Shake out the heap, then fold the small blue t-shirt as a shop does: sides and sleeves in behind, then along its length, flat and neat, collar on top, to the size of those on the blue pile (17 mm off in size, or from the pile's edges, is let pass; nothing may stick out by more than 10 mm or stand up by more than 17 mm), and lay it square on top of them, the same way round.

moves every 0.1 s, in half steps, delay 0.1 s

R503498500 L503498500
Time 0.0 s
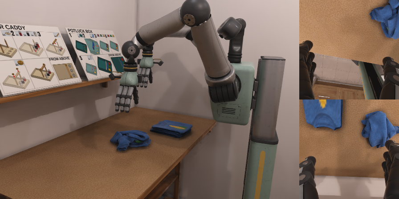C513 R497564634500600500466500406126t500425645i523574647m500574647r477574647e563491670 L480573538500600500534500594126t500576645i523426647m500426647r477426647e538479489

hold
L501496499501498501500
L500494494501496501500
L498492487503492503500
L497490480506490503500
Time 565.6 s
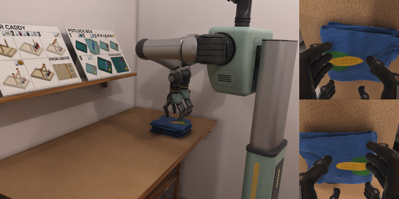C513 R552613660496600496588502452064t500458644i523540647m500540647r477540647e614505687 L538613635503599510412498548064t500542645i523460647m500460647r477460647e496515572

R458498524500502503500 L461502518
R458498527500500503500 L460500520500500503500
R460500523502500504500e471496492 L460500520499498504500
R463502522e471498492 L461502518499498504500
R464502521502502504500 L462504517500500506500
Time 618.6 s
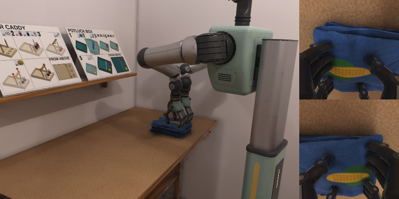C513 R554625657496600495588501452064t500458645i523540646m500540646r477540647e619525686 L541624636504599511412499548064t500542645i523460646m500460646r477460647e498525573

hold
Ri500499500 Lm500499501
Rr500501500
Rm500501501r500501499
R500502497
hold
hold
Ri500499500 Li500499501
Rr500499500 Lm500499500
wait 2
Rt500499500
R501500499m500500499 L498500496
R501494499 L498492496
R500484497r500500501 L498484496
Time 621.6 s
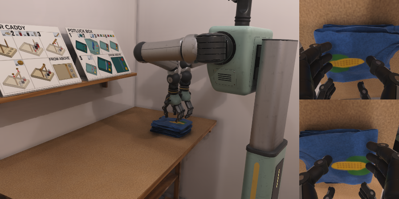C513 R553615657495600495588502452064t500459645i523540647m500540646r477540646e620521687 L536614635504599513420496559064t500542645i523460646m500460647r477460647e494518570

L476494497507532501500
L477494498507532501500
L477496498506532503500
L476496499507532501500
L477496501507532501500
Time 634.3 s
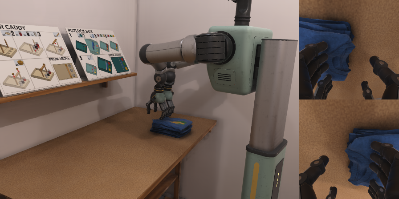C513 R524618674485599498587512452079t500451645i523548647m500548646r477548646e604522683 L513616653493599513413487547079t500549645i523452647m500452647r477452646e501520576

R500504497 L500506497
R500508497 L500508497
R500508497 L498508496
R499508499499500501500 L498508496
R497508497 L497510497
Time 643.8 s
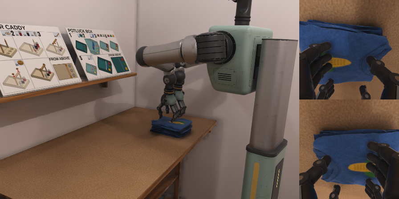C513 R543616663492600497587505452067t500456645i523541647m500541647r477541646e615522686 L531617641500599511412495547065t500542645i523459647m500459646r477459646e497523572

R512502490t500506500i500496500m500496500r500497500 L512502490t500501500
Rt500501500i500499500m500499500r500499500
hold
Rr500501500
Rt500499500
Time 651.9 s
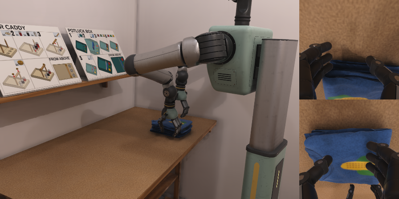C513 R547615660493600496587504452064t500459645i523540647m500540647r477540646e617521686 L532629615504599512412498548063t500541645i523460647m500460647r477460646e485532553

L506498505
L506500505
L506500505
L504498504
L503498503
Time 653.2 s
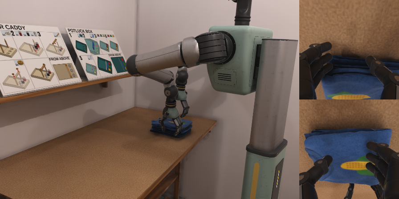C513 R547615660493600496587504452064t500459645i523540647m500540647r477540646e617521686 L533629618504599512412498548063t500541645i523460647m500460647r477460646e487532556

L503498503
L503498503
hold
L503496500
hold
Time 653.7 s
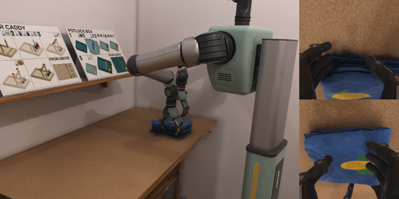C513 R547615660493600496587504452064t500459645i523540647m500540647r477540646e617521686 L534629620504599512412498548063t500541645i523460647m500460647r477460646e488532558

hold
hold
L498498490
L494498483
L488500478
L485498475
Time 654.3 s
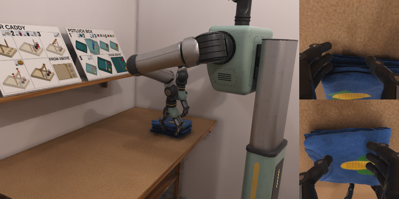C513 R547615661493600496587504452064t500459645i523540647m500540647r477540646e617521686 L533629618504599512412498548063t500541645i523460647m500460647r477460646e487532556

L488492475
L491484480
L494476483
L495472485e490476493
L497472489e493478496
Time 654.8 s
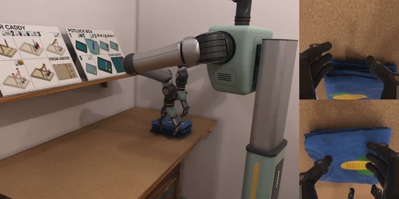C513 R547615660493600496587504452064t500459645i523540647m500540647r477540646e617521686 L530626613504599512412498548063t500541645i523460647m500460647r477460646e483530551

L498478493
L498488496
hold
L501498499
hold
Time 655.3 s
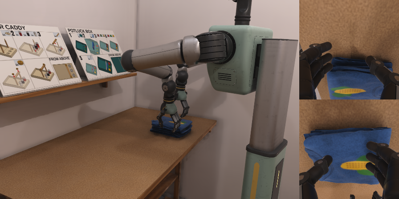C513 R547615660493600496587504452064t500459645i523540647m500540647r477540646e617521686 L530622612504599512412498548063t500541645i523460647m500460647r477460646e482527550

R500494497t500498500i500502500m500502500r500502500 L500496497t500502500i500499500m500498500r500498500
R495480490e489482500 L490484485
R491462483e476464499 L478470468
R485446472t500495500i500504500m500504500r500504500e469446498 L469456451t500505500i500496500m500496500r500496500
R483436462t500498500i500501500m500501500r500501500e464438494 L466448443t500502500i500498500m500499500r500499500e469442449
R486438454501498499500t500495500i500504500m500504500r500504500e462442491 L467450442t500504500i500495500m500496500r500496500e473436450
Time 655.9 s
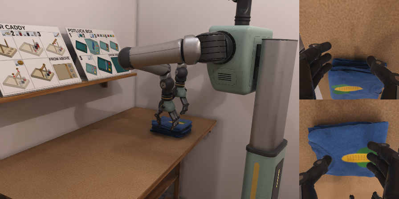C513 R545610659493600496587504451067t500457645i523542647m500542647r477542646e613513686 L527617608504599512412498548067t500543645i523459647m500458647r477459646e478523544

R491444448t500498500i500502500m500502500r500501500e459440486 L467452444t500501500i500498500m500499500r500498500
R501448441503500497500t500495500i500505500m500505500r500505500e460436484 L467456447t500505500i500495500m500495500r500495500
R510450430t500498500i500502500m500502500r500502500e460436479 L467456450t500502500i500499500m500499500r500499500
R522456421503500497500t500496500i500504500m500504500r500505500e463446479 L471460449t500505500i500496500m500496500r500496500
R527458418t500498500i500501500m500501500r500502500e462444473 L473462450t500502500i500499500m500499500r500499500e492468441
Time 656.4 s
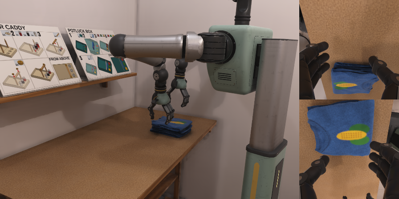C513 R544593643494600498588504452077t500452645i523547647m500547647r477547646e604496683 L516603591504599512412498548076t500548645i523453647m500454647r477454646e472510527

R534464417503500497500t500495500i500505500m500504500r500504500e461448472 L476466456t500505500i500496500m500495500r500495500e494470445
R536472421t500499500i500501500m500501500r500501500e464468474 L482472461t500501500i500499500m500499500r500499500e497480453
R532480437501500499500t500496500i500504500m500504500r500504500e470484480 L486480471t500504500i500496500m500496500r500496500
R524488454e475490485 L491486480t500504500i500496500m500496500r500496500
R515494475 L495492490
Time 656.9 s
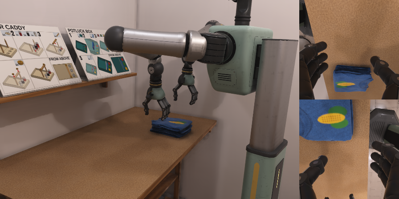C513 R552585622496600501588504452084t500449645i523550647m500550647r477550646e594485676 L510595580504599512412498548083t500551645i523451647m500451647r477450647e470503512

Lr500498500
R503500500
hold
hold
hold
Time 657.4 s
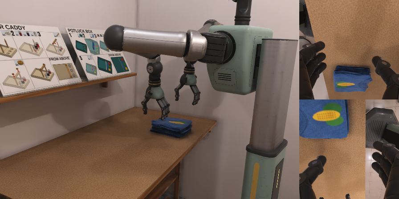C513 R553584619496600500588503452088t500446645i523552647m500552647r477553646e592484675 L509594579504599512412498548089t500554645i523447647m500447647r477447647e470503511

hold
hold
hold
hold
hold
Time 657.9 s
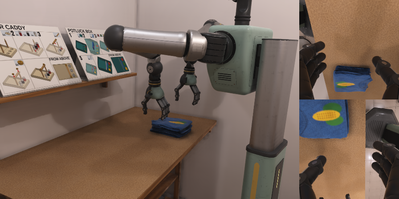C513 R553584619496600500588503452088t500446645i523552647m500552647r477553646e592484675 L509594579504599512412498548090t500554645i523447647m500447647r477447647e470503511

hold
hold
hold
hold
hold
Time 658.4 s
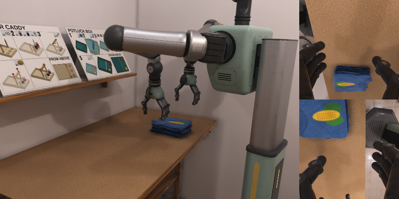C513 R553584619496600500588503452088t500446645i523552647m500552647r477553646e592484675 L509594579504599512412498548090t500554645i523447647m500447647r477447647e470503511

done
